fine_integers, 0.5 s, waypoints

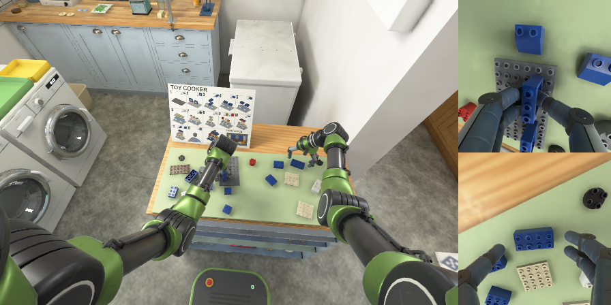R 664 -284 61, 0 0 -100, -32 -95 0, 82, tips 0 -50 145, 12 49 146, -12 49 147. L 557 72 38, 4 -27 -96, -10 96 -27, 0, tips 0 3 142, 12 -5 145, -12 -4 146. Base. Camera 105 5 902, 56 5 -83, 9 -100 0
66373,-28350,6079,30997,-5072,32,8153,0,-4996,14526,1152,4880,14643,-1151,4854,14679,55709,7233,3750,-1684,30873,-4213,0,0,299,14175,1151,-460,14490,-1151,-403,14553,0,0,0

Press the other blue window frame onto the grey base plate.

66407,-28405,6107,30976,-5070,81,8177,0,-5020,14526,1152,4915,14642,-1152,4861,14664,55675,7271,3976,-1707,30916,-4189,0,0,-245,13926,1152,168,14219,-1152,274,14259,-7,-6,0
